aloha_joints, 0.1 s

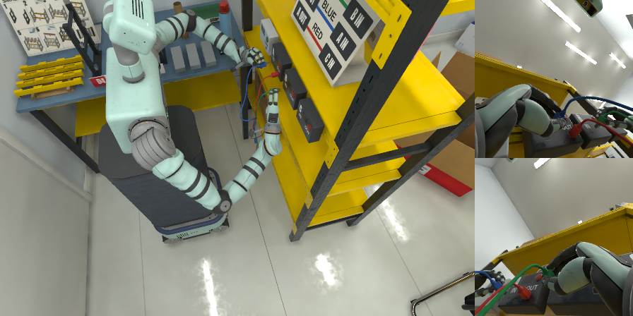R joints 31 28 -30 94 -9 50 41, 492 -35 1063, 30 95 11, 6 -14 99, 9, tips 14 31 103, 18 51 105, 4 53 105. L joints 56 64 -71 95 26 75 8, 492 127 1065, 29 -96 -3, 1 4 -100, 9, tips 13 -30 104, 18 -52 105, 4 -52 105. Torso joints 246. Base. Camera 229 -717 1829, 8 50 -86, 97 -23 -5
[0.972, 1.125, -1.237, 1.666, 0.457, 1.310, 0.141, 0.11, 0.013, -0.030, 0.104, 0.018, -0.052, 0.105, 0.004, -0.052, 0.105, 0.547, 0.495, -0.520, 1.639, -0.154, 0.869, 0.716, 0.11, 0.014, 0.031, 0.103, 0.018, 0.051, 0.105, 0.004, 0.053, 0.105, 0.246, 0.000, 0.000, 0.000]

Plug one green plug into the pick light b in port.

[0.979, 1.092, -1.237, 1.611, 0.415, 1.367, 0.157, 0.00, 0.014, -0.045, 0.098, 0.018, -0.041, 0.101, 0.004, -0.048, 0.104, 0.557, 0.484, -0.517, 1.616, -0.153, 0.884, 0.713, 0.00, 0.016, 0.046, 0.097, 0.017, 0.040, 0.101, 0.004, 0.050, 0.104, 0.246, 0.000, 0.000, 0.000]
